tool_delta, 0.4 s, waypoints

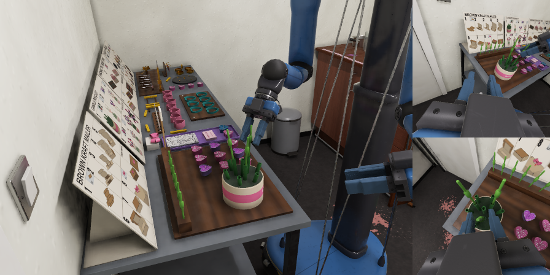R 103 456 811, -40 74 -54, -81 -2 58, 32. L 276 403 518, -88 34 33, 35 0 94, 30. Base. Camera 660, -3 48 88, 100 6 0

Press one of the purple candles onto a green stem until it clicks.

R502501491499500500500 L500500500500499500501 B500500500
